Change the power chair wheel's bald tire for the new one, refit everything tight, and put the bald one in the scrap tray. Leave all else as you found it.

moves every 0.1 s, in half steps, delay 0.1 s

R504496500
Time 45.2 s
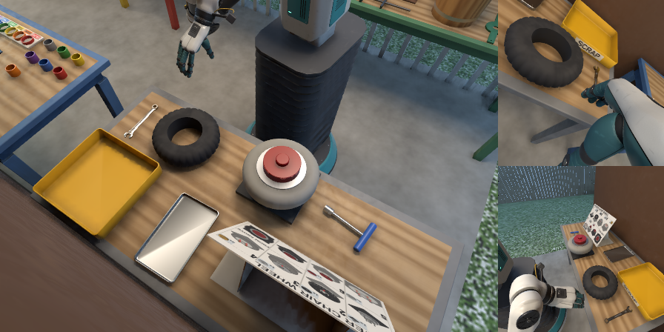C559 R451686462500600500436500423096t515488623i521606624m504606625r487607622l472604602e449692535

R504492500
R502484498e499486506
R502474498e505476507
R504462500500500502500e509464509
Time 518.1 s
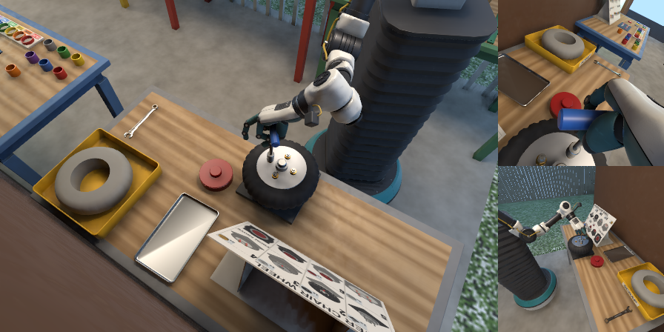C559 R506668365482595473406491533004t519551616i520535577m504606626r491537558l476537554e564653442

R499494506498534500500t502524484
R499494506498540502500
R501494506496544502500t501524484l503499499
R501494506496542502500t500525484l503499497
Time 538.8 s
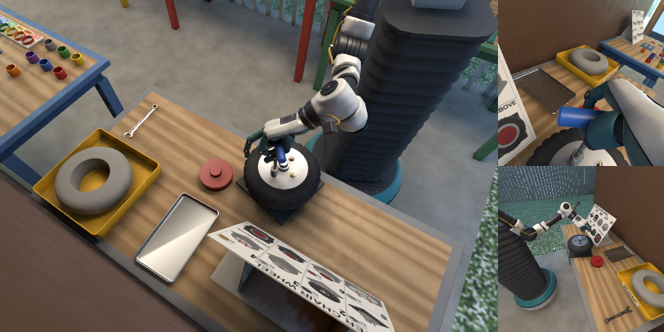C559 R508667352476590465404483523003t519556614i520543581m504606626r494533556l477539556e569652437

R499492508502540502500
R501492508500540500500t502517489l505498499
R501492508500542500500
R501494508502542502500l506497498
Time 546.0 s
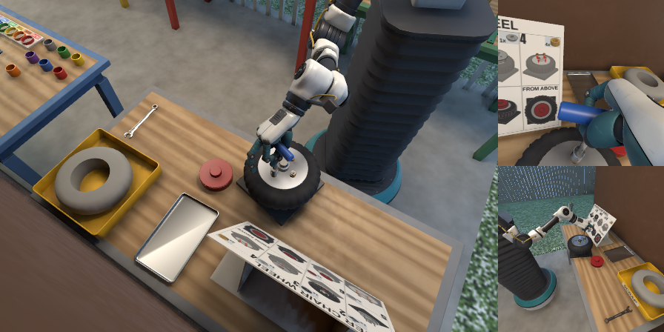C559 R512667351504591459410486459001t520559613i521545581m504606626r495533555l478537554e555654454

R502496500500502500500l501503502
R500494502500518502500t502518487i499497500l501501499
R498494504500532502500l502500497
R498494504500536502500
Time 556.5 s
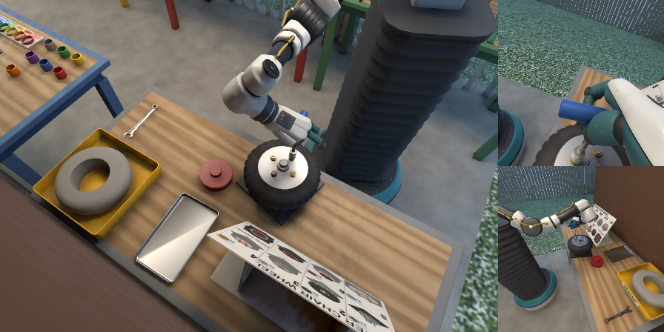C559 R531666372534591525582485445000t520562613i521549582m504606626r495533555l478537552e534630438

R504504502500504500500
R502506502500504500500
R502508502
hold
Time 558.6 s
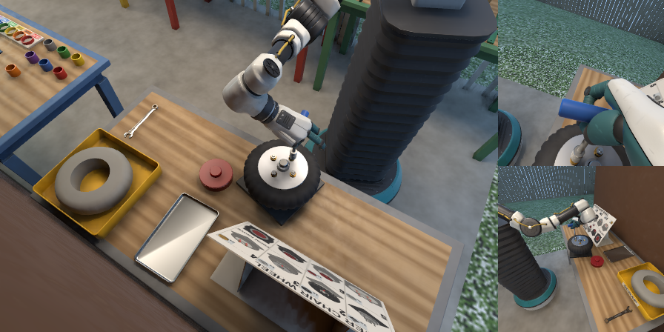C559 R530666372534591524581485443000t520563613i521549582m504606626r495533555l478537552e533630439

R502496502500496500500
R504496502500496500500
hold
hold
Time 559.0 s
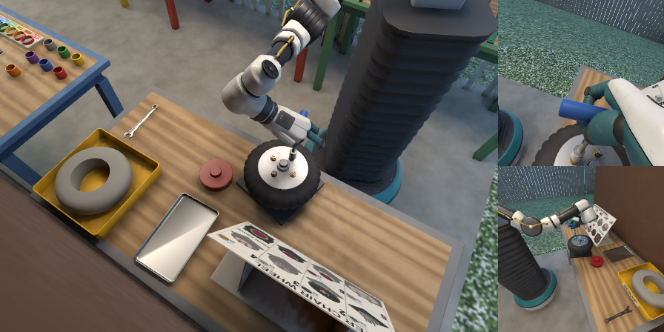C559 R530666372534591525582485445000t520563613i521549582m504606626r495533555l478537552e534630438

R502496504
R502494504500498500500
R502494504500500500500
R502496502
R502498502500504500500
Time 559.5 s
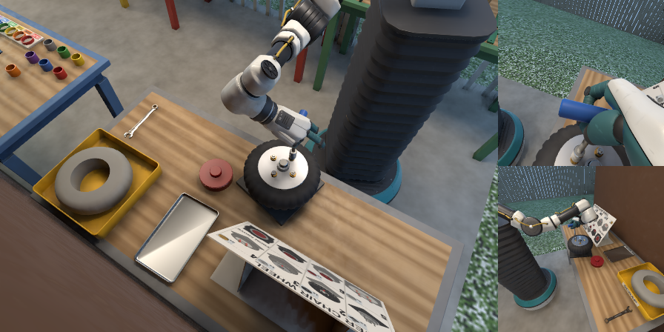C559 R530666372534591525582485445000t520563613i521549582m504606626r495533555l478537552e534630438

R504498502
R504498502500502502500
hold
hold
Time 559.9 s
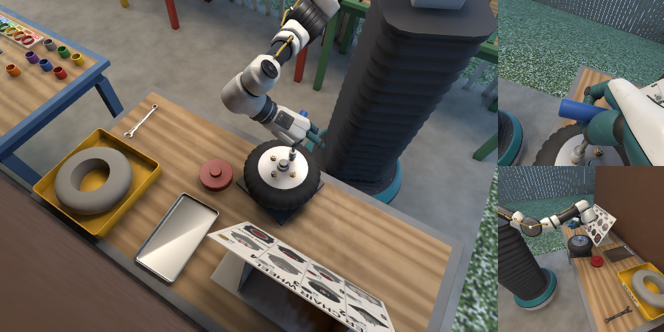C559 R530666372534591525581485444000t520563613i521549582m504606626r495533555l478537552e533630439

hold
R502498502
R502500502
R502500502500502500500
R504500500500504500500
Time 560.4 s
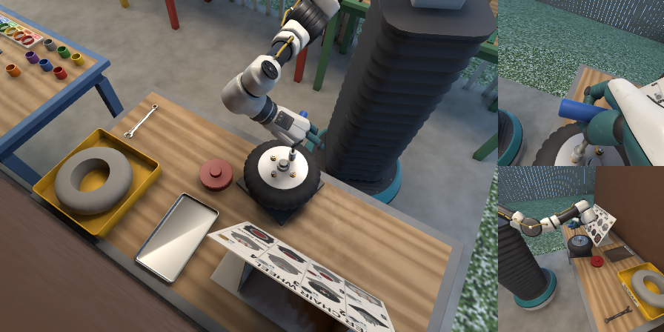C559 R530667372534591525581485444000t520563613i521549582m504606626r495533555l478537552e534630439

R508498499500516502500
R511494495500528504500
R508494497498534504500
R506494497498536502500
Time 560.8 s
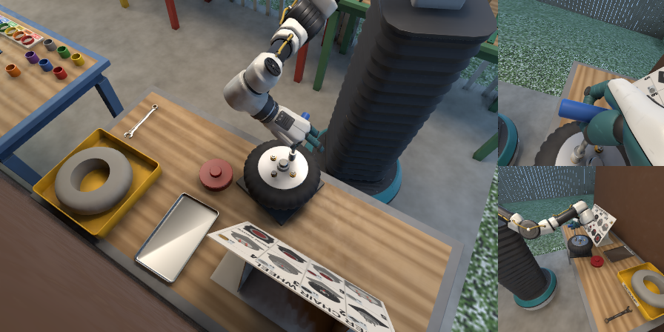C559 R531667371536591520573487432000t520563613i521549582m504606626r495533555l478537552e531633448

R504494496498538500500
R505496494498538500500
R502496496498536500500
R502494496498536500500
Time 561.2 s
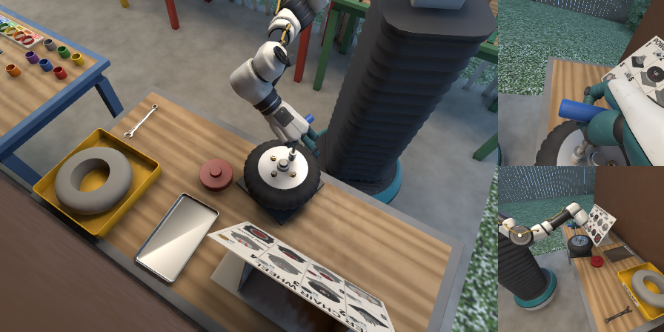C559 R532667370540591509551486415000t520562613i521549582m504606626r495533555l478537552e527633460

R502496496498538500500
R502496496498538500500
R502496496498538500500
R502496496500538502500
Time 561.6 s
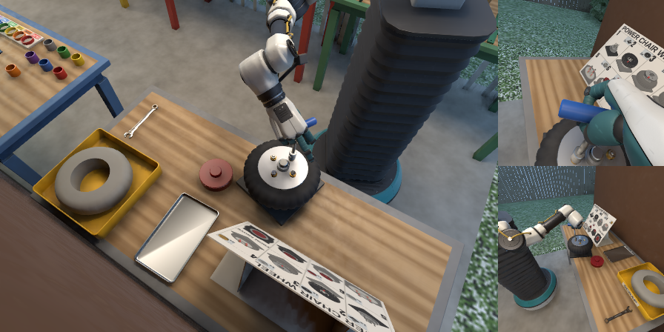C559 R531667368541591496523486404000t520562613i521549582m504606626r495533555l478537552e523631470

R502496496500538502500
R503496494498538500500
R500496496498538500500t503518487l501500504
R500496496498538500500l501500506
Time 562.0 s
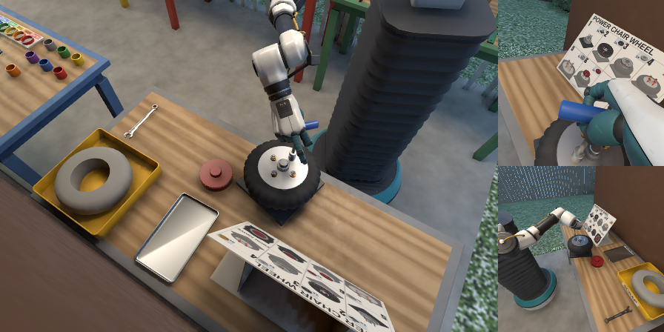C559 R531667367539591487500485401000t520562613i521549582m504606626r495533555l478538552e523632477

R500496496500538500500t502518486l502500506
R500498496500540500500
R500498496500540502500l501501499
R498498498500540502500l501501494
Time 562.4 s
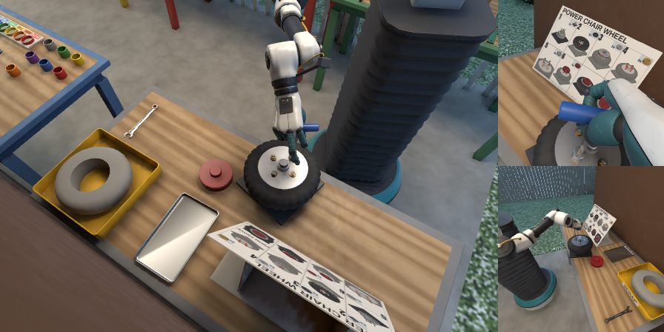C559 R530667365533591476472485405000t520562613i521548582m504606626r495533555l479538559e528637480

R498498496500542500500
R498498496498542500500t503518486l500499495
R498496498498542502500l500499495
R498496500500544502500l499499495
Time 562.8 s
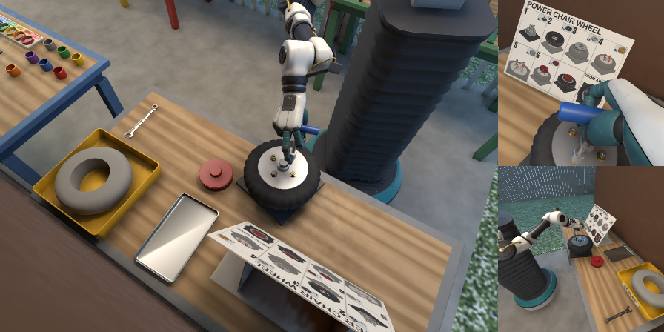C559 R529667365527591468451485414000t520562613i521548582m504606626r495533555l478538555e536645480

R496496500500544500500
R496496500500542500500t502518486
R496496500502542502500l502500500
R496498500502544502500
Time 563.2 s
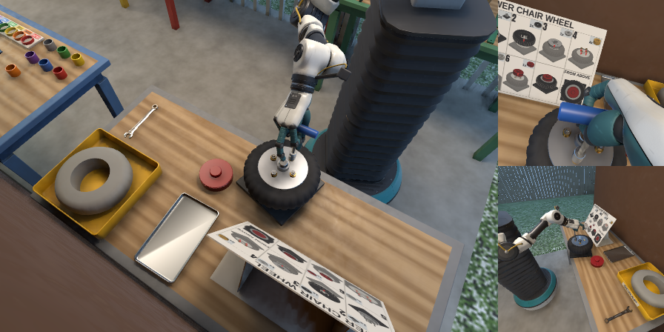C559 R528667364518591462430485431001t520561613i521548582m504606626r495533555l477537552e548654475

R496498502500546502500
R498498502500546502500
R498496502502546502500
R498496504502546502500
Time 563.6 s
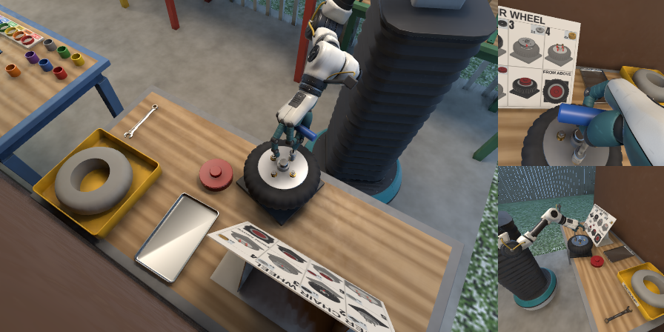C559 R526667364507590458414485452001t520561613i521548582m504606626r495533555l478537554e560659468

R498496504500546502500
R498496504502544502500
R500496504502546502500t503519486l501500500
R500496504500544502500l502500501
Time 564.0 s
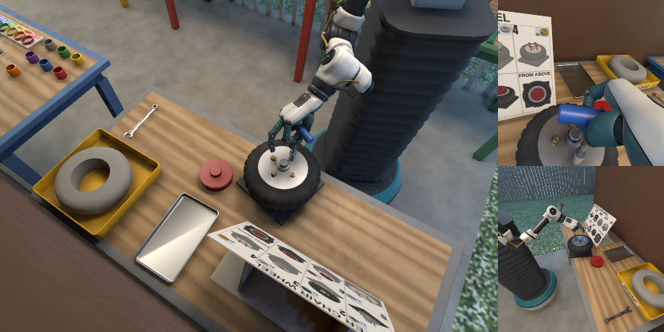C559 R524667364495591458403485479001t520560613i521547582m504606626r495533555l478538555e570661460

R502496504500534502500
Rl502500499
Rl501499497
Rl500499495
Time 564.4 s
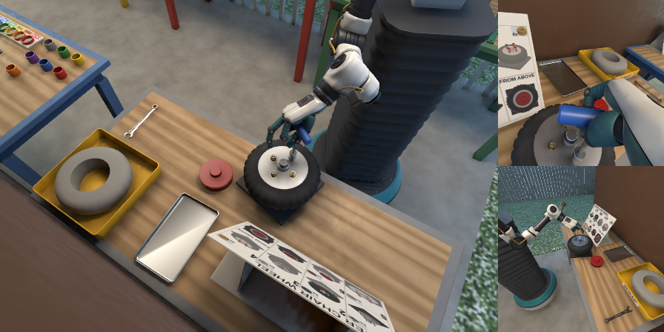C559 R524667364491590458402485489001t520560613i521547582m504606626r494533555l478538556e572661458

R504496502502514502500
R504498502502524502500t504519486l501500497
R502498504500536500500l502499498
R502496504500544500500t503519486i499498500l502499497
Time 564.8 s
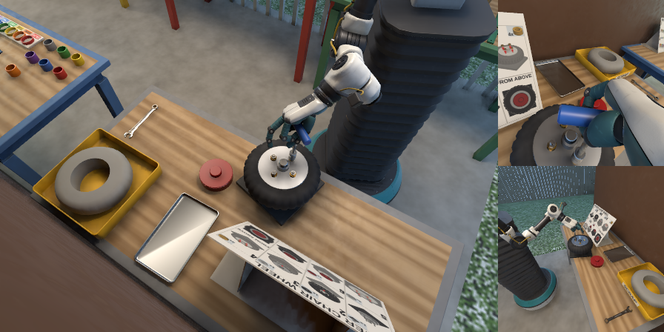C559 R523667364487590459401485497001t520560613i521547582m504606626r495533555l478538555e575661455

R502496504502544502500l502498497
R504496504502544502500
R503496506500542502500
R504496504500532502500
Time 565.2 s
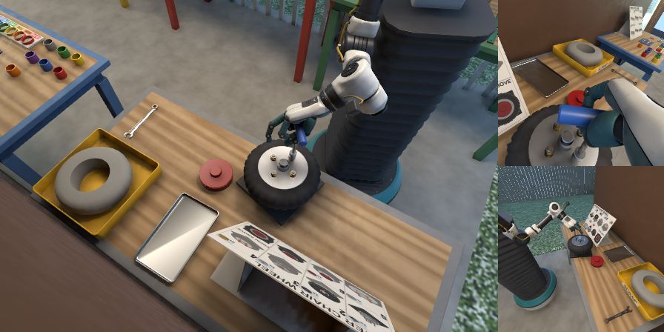C559 R522667365478590463403485520001t520561613i521548582m504606626r495533555l478537554e579660449

Rt503518487l501502500
hold
R506496503502510500500i499498500l500502500
hold
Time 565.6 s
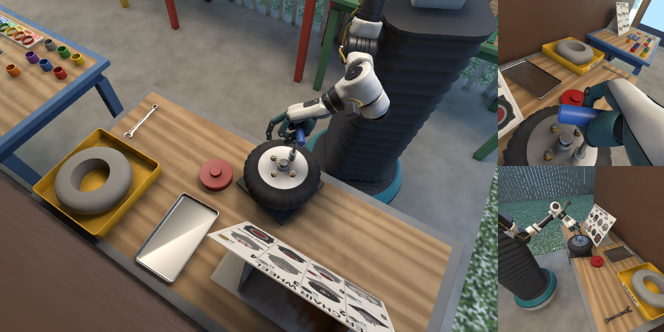C559 R522667365477590464404485524001t520561613i520548582m504606626r494533555l477539556e579659447

Rl501499498
R506496503502512500500l502498497
R506496505500524500500
R503496506500536500500
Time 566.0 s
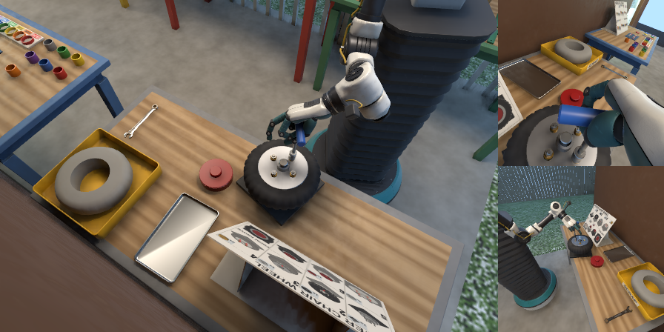C559 R522667365475590465406485530002t520560613i520547582m504606626r494534556l477538556e579659446

R506496505502532502500l502499499
Rl503499497
hold
Rt504520487l503499496
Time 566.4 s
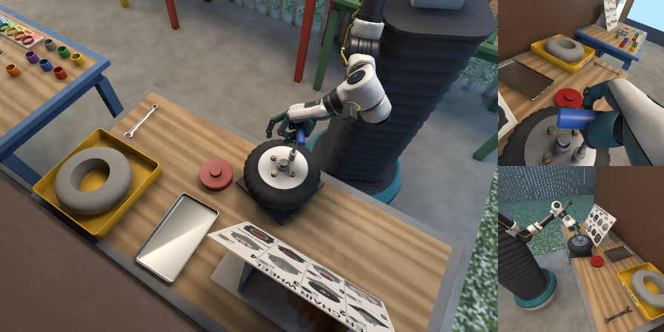C559 R522667365474590466407485533002t520559613i520547582m504606626r494534556l478538556e580658444

R508496505500522502500
R506498505500530502500l501499496
R506498505502536500500
R508498503502534500500
R508498503l502500499
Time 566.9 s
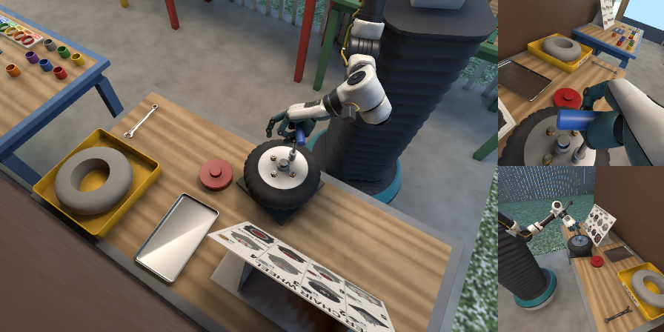C559 R521667365473591468408486537003t520558614i520547582m504606626r494534557l477538555e580657443

Rt505521487l502499498
Rt506521487
R508498503502526502500l502498497
R506496501500510502500
R506494499500492502500t506521487i499498500l502498496
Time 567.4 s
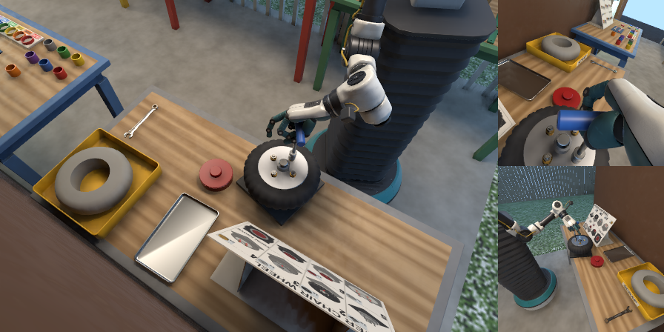C559 R522667365475591466407486533003t521559613i520548583m504606626r494534557l477537555e579658444

R508494499502486502500
R508494497502484502500t503519488l503501500
R508494499500486500500l503503500
R508492499500490500500t501517488i499496500l503504501
